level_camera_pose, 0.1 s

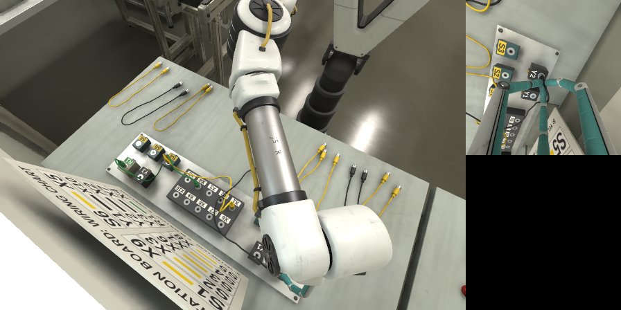R 105 591 2, -11 99 -12, -65 -16 -74, 3, tips 0 -8 199, 7 6 199, -5 3 199. Base. Camera 688, -2 89 46, 100 2 0
R526648250489599488435484426003t500500500i500500500m500500500 B500500500

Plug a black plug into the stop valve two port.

R526648251489599488435484426001t500511496i485490494m512492494
